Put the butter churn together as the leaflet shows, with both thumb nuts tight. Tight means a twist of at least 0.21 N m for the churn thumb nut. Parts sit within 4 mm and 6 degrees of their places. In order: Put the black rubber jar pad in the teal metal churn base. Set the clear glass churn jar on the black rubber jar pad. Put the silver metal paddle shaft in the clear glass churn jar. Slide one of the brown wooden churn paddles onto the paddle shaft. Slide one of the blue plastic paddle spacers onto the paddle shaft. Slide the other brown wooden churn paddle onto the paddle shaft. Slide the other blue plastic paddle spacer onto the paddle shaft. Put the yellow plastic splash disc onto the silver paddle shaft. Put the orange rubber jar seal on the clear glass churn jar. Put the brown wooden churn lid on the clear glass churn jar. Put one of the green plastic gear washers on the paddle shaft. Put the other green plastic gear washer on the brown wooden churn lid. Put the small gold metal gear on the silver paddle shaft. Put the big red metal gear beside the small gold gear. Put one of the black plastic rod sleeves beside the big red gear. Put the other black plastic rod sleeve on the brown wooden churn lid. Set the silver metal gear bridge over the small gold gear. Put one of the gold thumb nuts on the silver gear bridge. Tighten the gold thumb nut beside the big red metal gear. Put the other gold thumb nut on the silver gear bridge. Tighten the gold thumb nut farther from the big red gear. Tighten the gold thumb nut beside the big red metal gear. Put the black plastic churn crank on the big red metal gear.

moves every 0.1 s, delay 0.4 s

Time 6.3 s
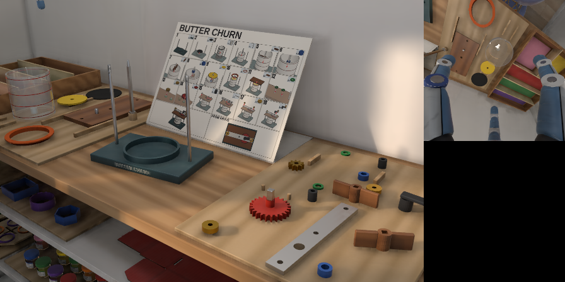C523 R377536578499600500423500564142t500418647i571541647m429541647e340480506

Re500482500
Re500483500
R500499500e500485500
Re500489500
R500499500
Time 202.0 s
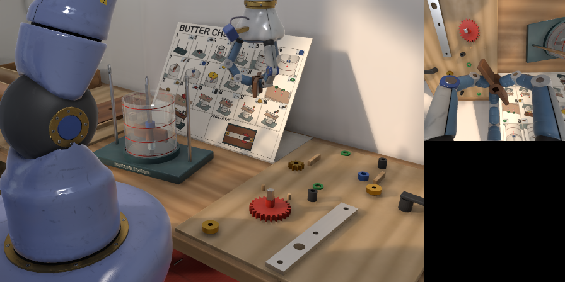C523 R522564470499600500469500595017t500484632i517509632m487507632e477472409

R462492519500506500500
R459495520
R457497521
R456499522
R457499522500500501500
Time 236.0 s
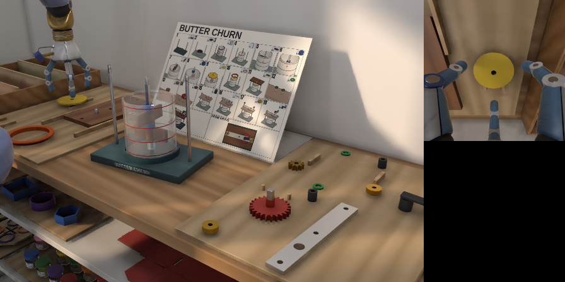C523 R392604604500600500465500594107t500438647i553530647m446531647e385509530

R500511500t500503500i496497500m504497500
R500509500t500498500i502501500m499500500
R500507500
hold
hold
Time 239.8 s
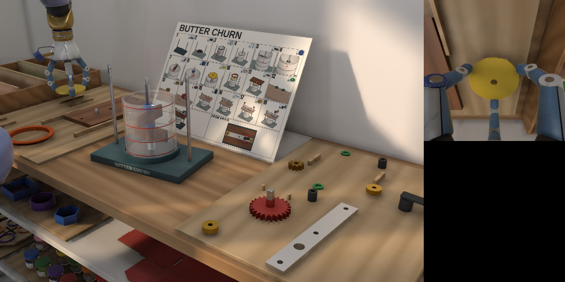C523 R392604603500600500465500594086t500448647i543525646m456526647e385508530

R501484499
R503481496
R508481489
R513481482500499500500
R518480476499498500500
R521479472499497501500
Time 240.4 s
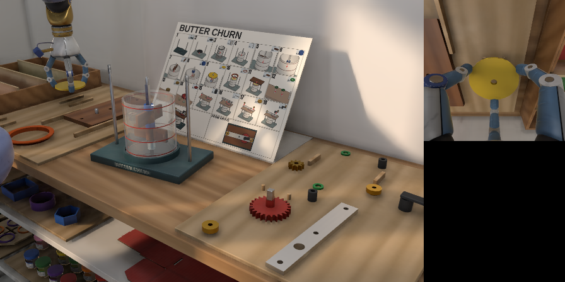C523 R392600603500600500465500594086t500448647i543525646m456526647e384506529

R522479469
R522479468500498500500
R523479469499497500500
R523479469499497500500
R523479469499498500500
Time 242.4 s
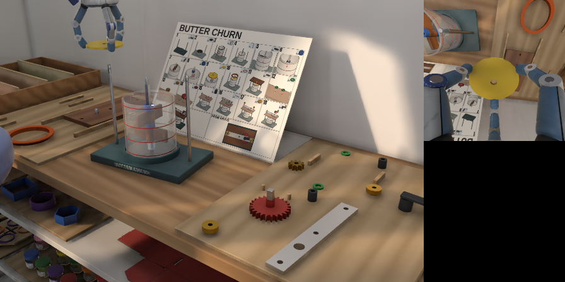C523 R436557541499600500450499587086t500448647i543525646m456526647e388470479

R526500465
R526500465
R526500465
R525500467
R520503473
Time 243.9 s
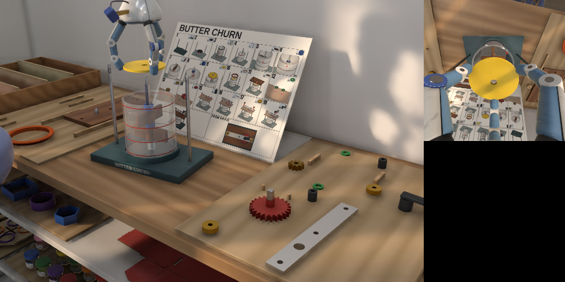C523 R464561500499600500450500587085t500448647i543525646m456525647e394470469

R501502500
R502505499
R502507499
R501507499
R500507500
R500507500
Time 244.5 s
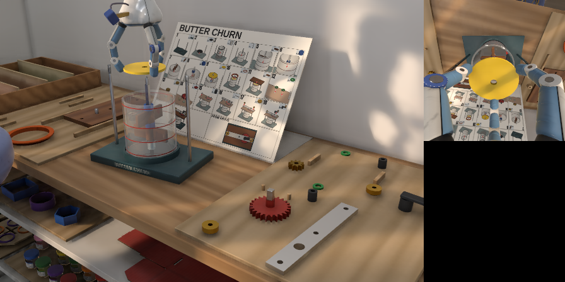C523 R464562501499600500450500587085t500448647i543525646m456525647e395471469

R500507500
R500507500
R500506500
R500505500
hold
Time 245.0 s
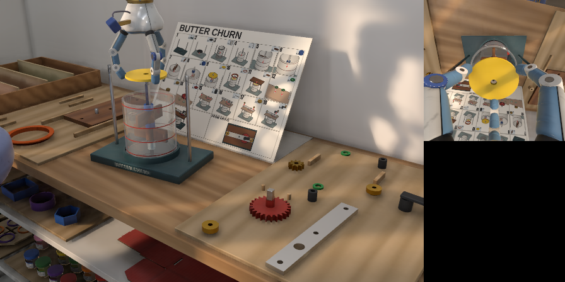C523 R465566500499600500450500587085t500448647i543525646m456525647e396471469

hold
hold
R500503499
R501505499
R501506500
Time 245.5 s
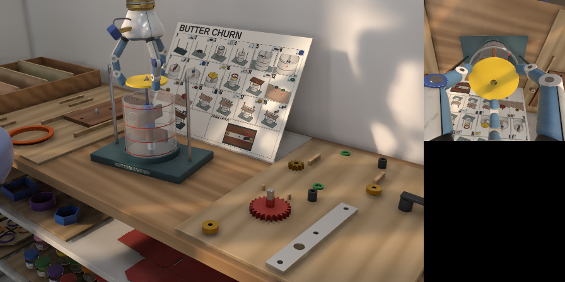C523 R465569500499600500450500587085t500448647i543525646m456525647e398472470

R500506500
R500506500
R500506500
R500507500
R500506500
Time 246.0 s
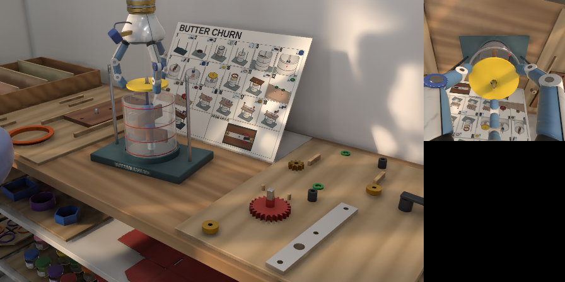C523 R465572500499600500450500587085t500448647i543525646m456525647e398472470

R500506500
R500505500
R500503500
hold
hold
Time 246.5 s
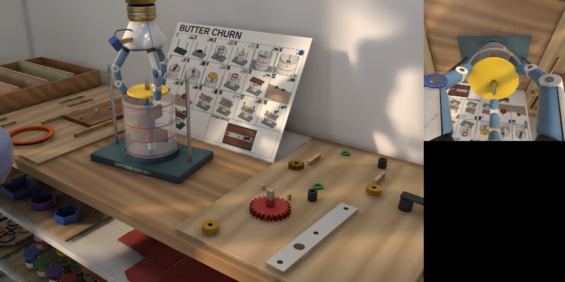C523 R465575500499600500450500587085t500448647i543525646m456525647e400473470

hold
Rt500504500i496497500m505497500
R500499499t500501500i500500501m500500501
Rt500499500i501501500m499501500
R500499500t500498500i501501500m499501500
Rt500497500i502501500m498501500
Rt500497500i502501500m498501500
Rt500492500i508504500m493504500
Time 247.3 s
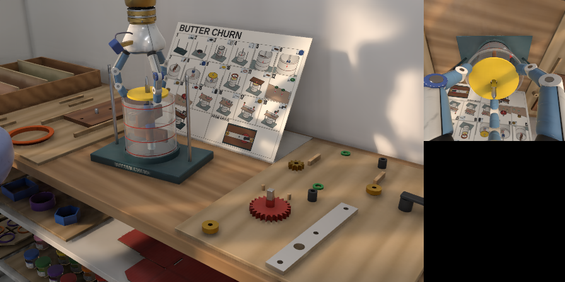C523 R465576500499600500450500587087t500448647i544525647m455526647e400473471

Rt500492500i509505500m492504500
hold
hold
hold
hold
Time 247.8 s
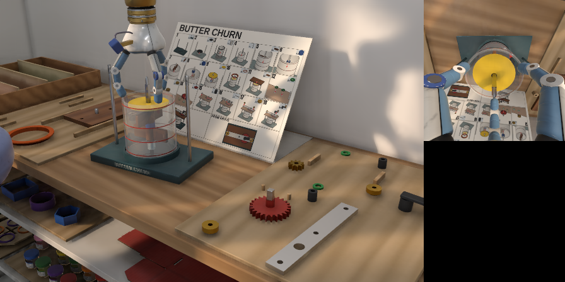C523 R465576500499600500450500587099t500441647i549528647m450529647e400473471

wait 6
R500495500t500498500i501501500m499501500
R500489500i502501500m498501500
R500483500t500497500i503502500m497502500
R499479500
R499476500t500495500i504502500m496503500
R500473501t500498500i502501500m498501500
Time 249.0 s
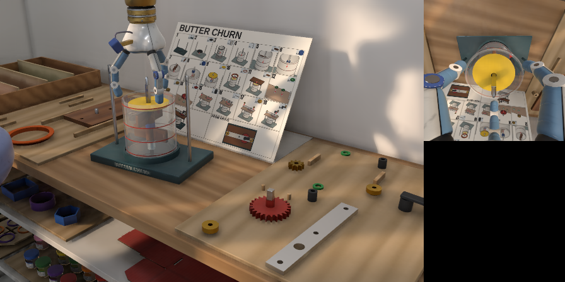C523 R465575500499600500450500587110t500437647i554531647m445531647e400473470

R500475500t500495500i504502500m496502500
R500479500t500498500i502501500m498501500
R500484500t500496500i503502500m497502500
R500489500
hold
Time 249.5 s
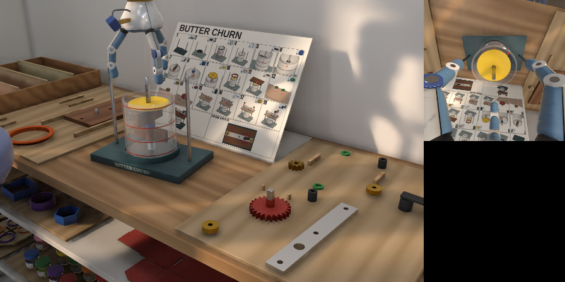C523 R465563500500600500450500587119t500432647i559534647m441534647e395471469

hold
hold
R500499500
hold
R498500501
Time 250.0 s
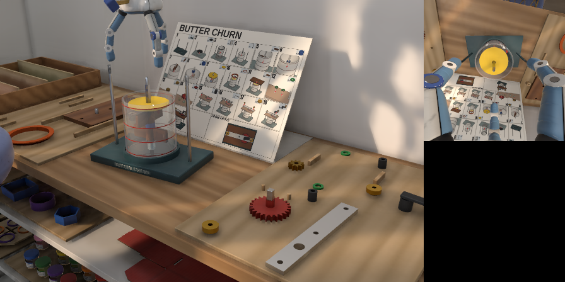C523 R465556500500600500450500587127t500428647i562536647m438536647e393470468

R493500503
R486500505
R480500507
R475500510
R470500512
R465500514
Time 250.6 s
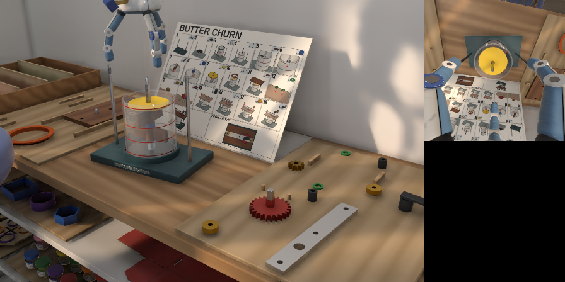C523 R464556501499600500450500587127t500428647i562536647m438536647e392470468

R459499515
R456499517
R454500518
R454502518
R456506517
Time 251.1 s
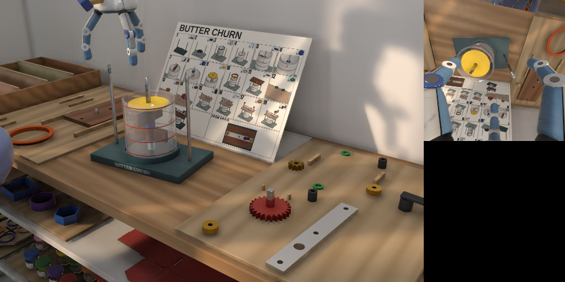C523 R449556507500600500450500587127t500428647i562536647m438536647e382466468

R459512516i501500500
R462518515500502501500
R464524515501504501500i501501500m499501500
R465530514501505501500
R467533513500505501500t500499500
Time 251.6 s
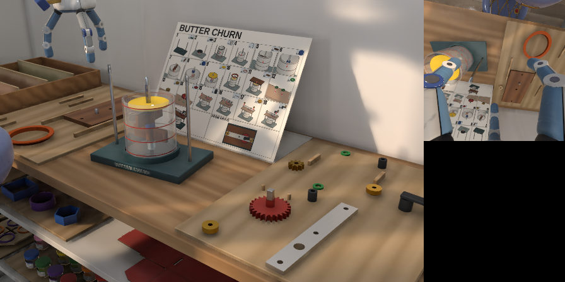C523 R425557517500600500450500587127t500428647i562536647m438536647e369464465

R468535512500504500500
R468535511501504500500i501500500m499500500
R469534511501505501500
R471532511501505501500
R474530510501504500500
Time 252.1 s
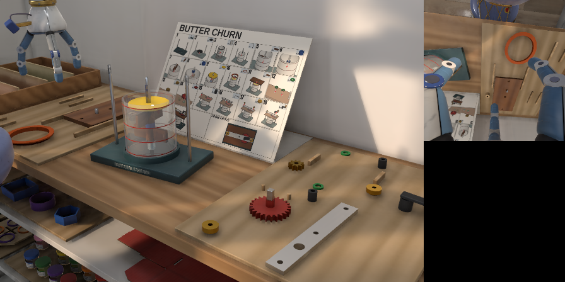C523 R405571525500600499456500590129t500427647i563537647m437537647e369464468

R478527508
R484525506500501501500
R490524504500501501500e513509520
R493522503
R495518502
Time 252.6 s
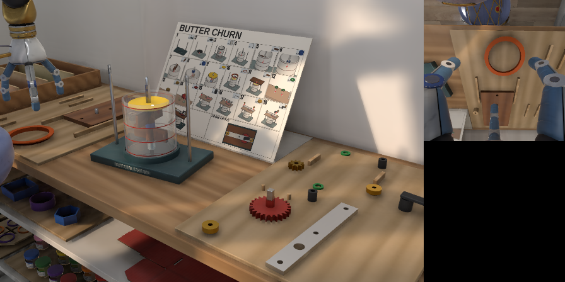C523 R389590531500600500464500593131t500427647i564537647m436537647e376467479

R496514501
R498508500
R500503500
hold
hold
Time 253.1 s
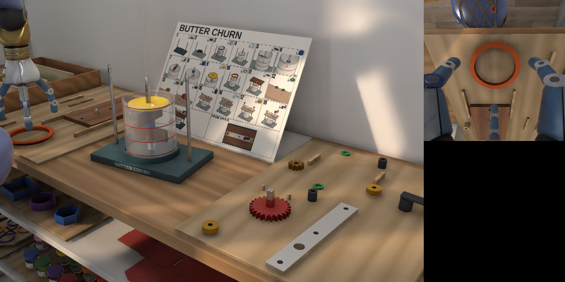C523 R383603534499600500465500594131t500426647i564537647m436537647e382472490

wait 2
R500503499
R499507498
R499510498
R499511498
R500511499
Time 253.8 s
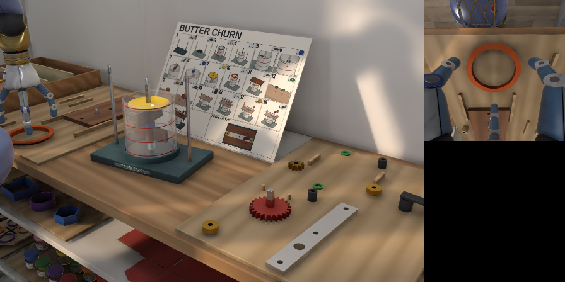C523 R383605534499600500465500594131t500426647i564537647m436537647e382473492

R500511500
R500509500
R500507500
hold
hold
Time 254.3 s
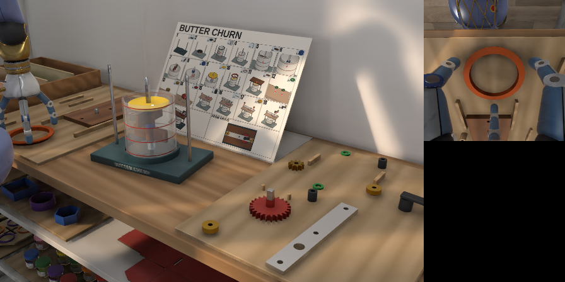C523 R382610533499600500465500594131t500427647i564537647m436537647e383475496

R500500500
hold
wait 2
Rt500505500i496498500m503498500
hold
hold
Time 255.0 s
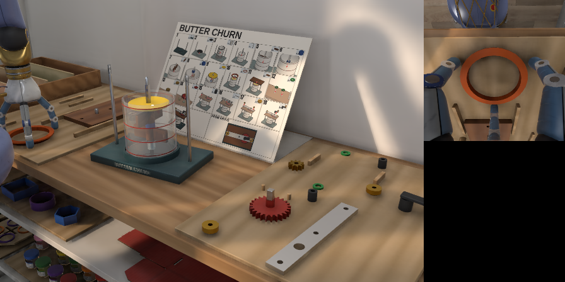C523 R382613533499600500465500594131t500427647i564537647m436537647e384477499

Rt500502500i497498500m503499500
Ri497498500m503499500
Rt500502500i497498500
Rt500503500i497498500m503498500
Rt500503500i501501500
Rt500499500i499500500m501499500
Rt500503501i493496501m505497501
Rt500506501i489493501m508495501
Ri490494501
Rt500507500m509495501
Rm509495501
hold
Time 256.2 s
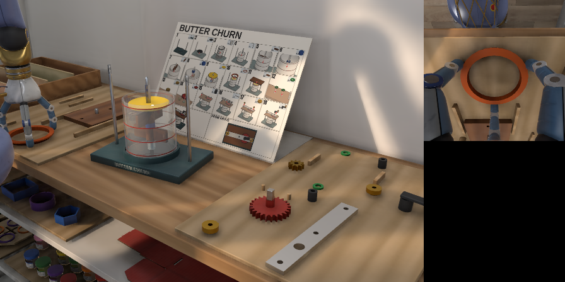C523 R382613533499600500465500594118t500433647i557533647m442534647e384477499

R500499500
R500498500
R500497500
R500496500
R501495500
R501493499
R500492500
R500491500
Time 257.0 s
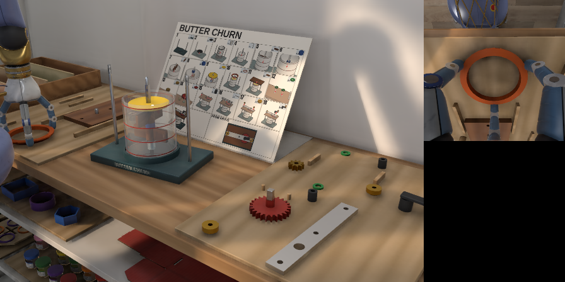C523 R382613533499600500465500594116t500434647i556532647m442533647e384477499

R500491500
R500491499
R500491500
R500491500
R500495500
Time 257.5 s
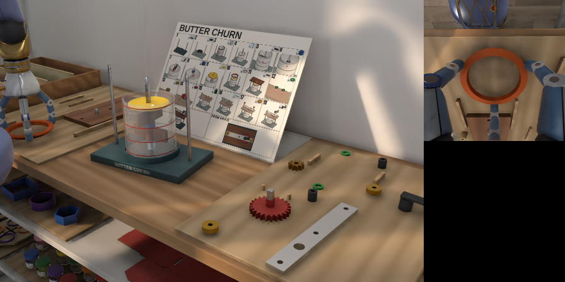C523 R383609533499600500465500594116t500434647i556532647m442533647e383475495

hold
hold
hold
hold
R500499501
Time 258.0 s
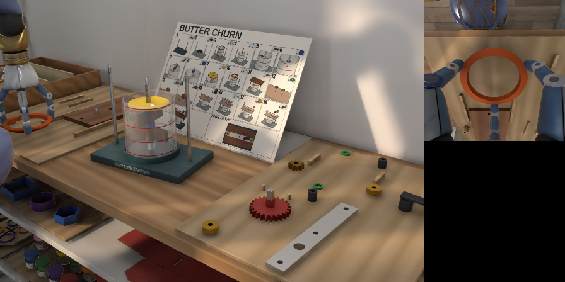C523 R383605533499600500465500594116t500434647i556532647m442533647e382473491

hold
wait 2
R500495500
R500490500
R501484499
R504480499
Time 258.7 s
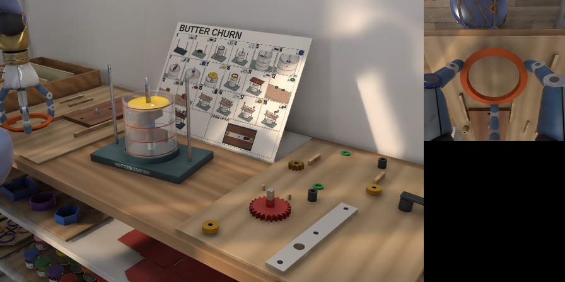C523 R383604534499600500465500594116t500434647i556532647m442533647e382473492

R509477497500499500500
R515474494500497500500
R520470492500497500500t500507501i492494501
R524468491500496500500
R526467491499496500500
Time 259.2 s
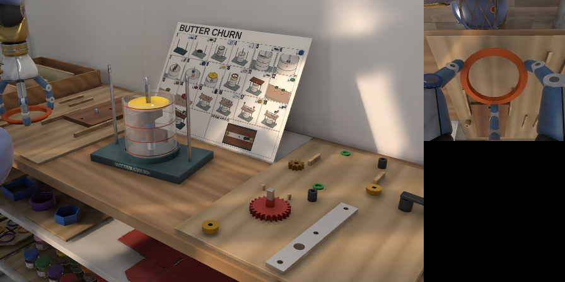C523 R383598533499600500465500594116t500434647i556532647m442533647e380470486

R527467491499496500500
R527467490499496500500
R527466489499496500500
R527467490500496500500
R527470490500496500500
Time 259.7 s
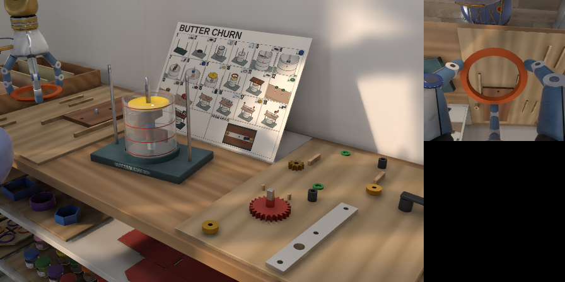C523 R393583530499600501460499592116t500433647i557532647m443534647e372465472

R530474489499497499500
R532478488499497499500m508494501
R535483487
R538489487
R541495486
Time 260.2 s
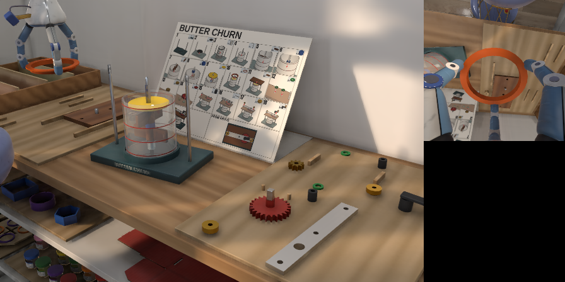C523 R407565524499600501453499588116t500433647i557532647m443534647e366464465

R542499485
R541500484
R540500484
R541500485
R541500486
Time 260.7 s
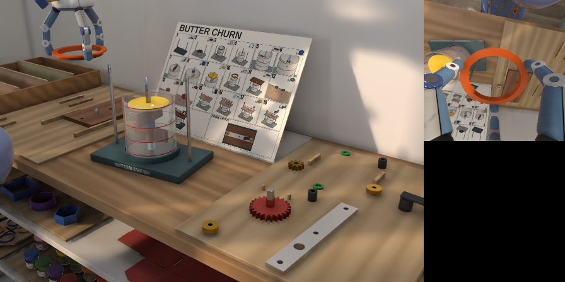C523 R428556516499600500450499586116t500433647i557532647m442533647e371464466

R540501485
R538503485
R531509488
R522517492
R512524495
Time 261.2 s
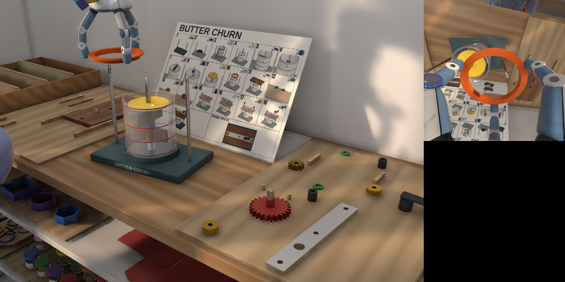C523 R451556507499600500450499586116t500433647i557532647m442533647e384467468

R504527498i491496501m508494501
R500525500
R499521500
R499515500
R500510500e505502498
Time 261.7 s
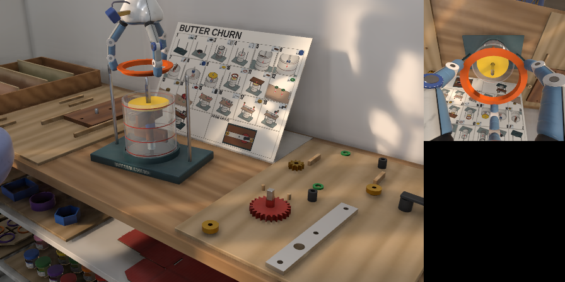C523 R465561501499600500450499587116t500433647i557532647m442533647e396471469

R500505500
hold
R499500500
hold
hold
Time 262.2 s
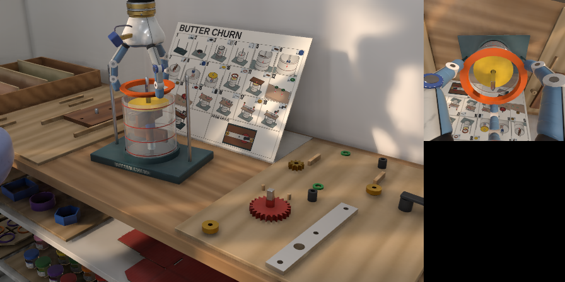C523 R465573501499600500450500587116t500433647i556532647m442533647e400473470

R500502500
R500504499
R500505499
R500505500i492494501
R500506500
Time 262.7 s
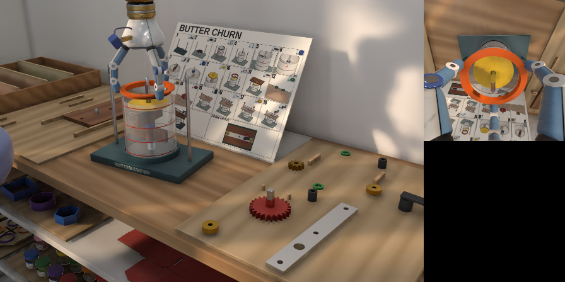C523 R465574501500600500450500587116t500433647i556532647m442533647e400473469

R500506500
R500505500
R500504500
R500503500
hold
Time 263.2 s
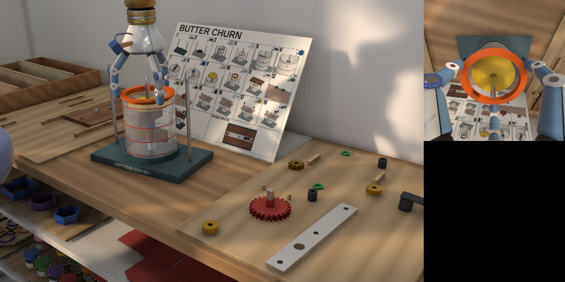C523 R465577500500600500450500587116t500433647i556532647m442533647e401474470

hold
hold
R500500500
R500501500
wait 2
Rt500506501i494497501m506496501
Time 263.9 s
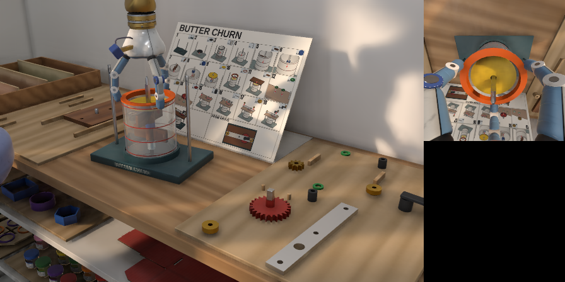C523 R465579500500600500450500587116t500433647i556532647m442533647e402474470

Rt500502500i498499500m502499500
Rt500499500i501500500m499500500
Rt500499500i501501500m499501500
Rt500498500i502501500m498501500
Rt500498500i502501500
hold
Ri502501500
Rt500498500i502502500m499501500
Rt500494500i506504500m495504500
Ri506504500
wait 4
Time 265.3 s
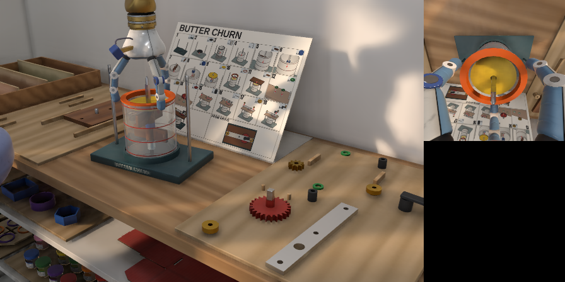C523 R465579500500600500450500587124t500429647i560534647m439535647e402474470

hold
R499495500m499500500
R499490500t500499500i501501500m498501500
R500486500
R500483500t500498500i502501500m498501500
R500478500t500498500i502501500
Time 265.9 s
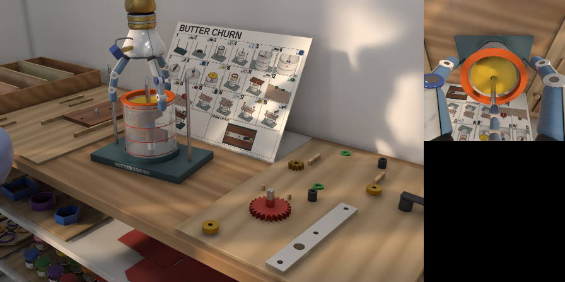C523 R465579500500600500450500587136t500424646i566538647m435538647e402474470

R500475500t500497500i502501500m498501500
R500475500
R501476500t500498500i501501500m498501500
R500479500i501501500
R500482500t500499500i501501500
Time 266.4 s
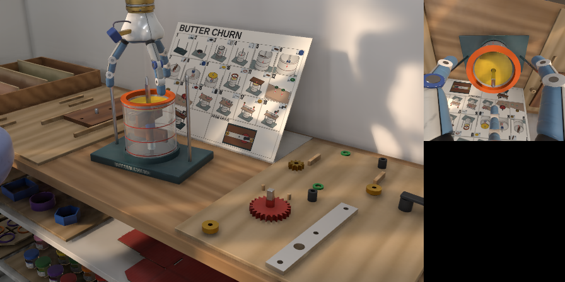C523 R465569500500600500450500587142t500421646i569539647m432540646e398472469

R500487500
R500491500
hold
hold
hold
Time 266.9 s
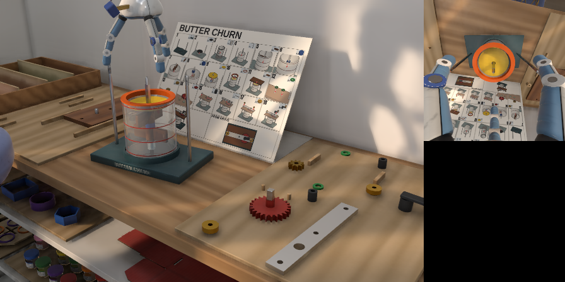C523 R465558501500600500450500587142t500419646i570541647m429541646e394470468

Rt500498499i502501499m498501499
Rt500491496i508505496m492504496
Rt500481488i517510489m483510489
Rt500477484i521512485m479512485
Rt500480484i518510485m482510485
Rt500490490i511506490m489506490
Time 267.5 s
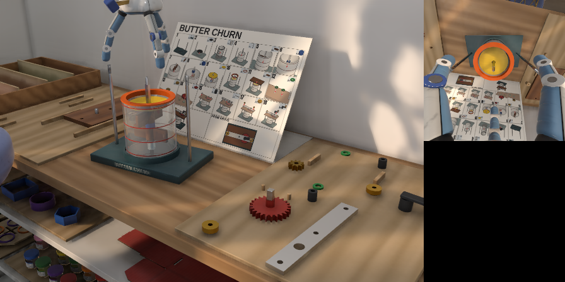C523 R465556501500600500450500587142t500417646i571541646m429541646e394470468

Rt500496496m495503495
hold
R500499500
R499499502
R497499507
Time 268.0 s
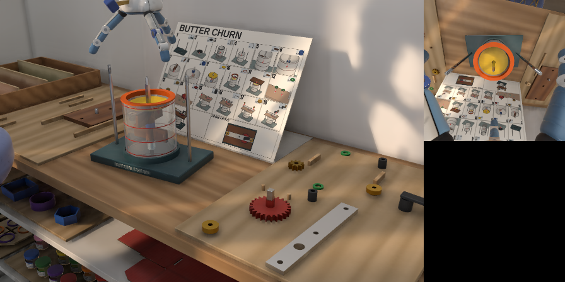C523 R465556501500600500450500587142t500392628i594555630m406554630e394470468

R495499514
R493499520
R490499525
R488499530
R486498536
R484498542
